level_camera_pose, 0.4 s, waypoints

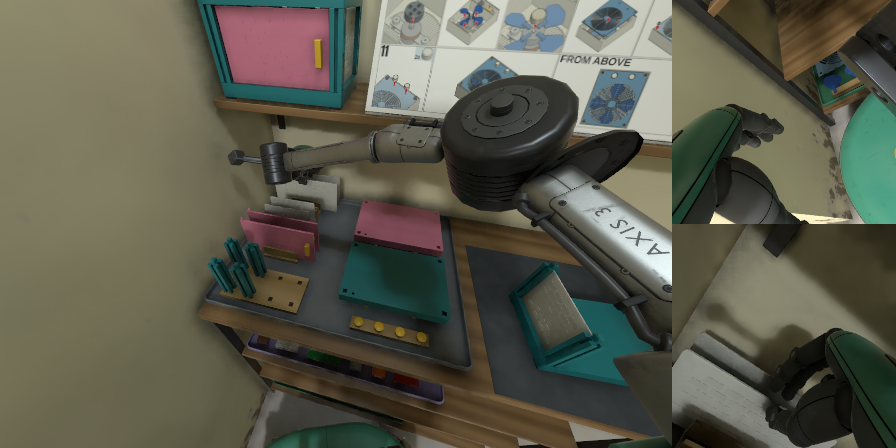R -77 354 543, 10 92 38, 22 -40 89, 11, tips 15 34 124, 23 60 125, 6 60 125, -10 40 66, -21 39 59. L -248 808 -109, -7 100 3, 1 3 -100, 96, tips 15 12 123, 21 -106 124, 4 -106 125, -13 -107 122, -28 -104 102. Base. Head -6 36. Camera 1277, 1 70 71, 100 -2 0
R481588386510592538522460589011t500500500i500500500m500500500r500500500l500500500 L438702223493600503501503400096t500500500i500500500m500500500r500500500l500500500 B500500500 E500500

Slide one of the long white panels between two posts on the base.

R480592386510592538522460589011
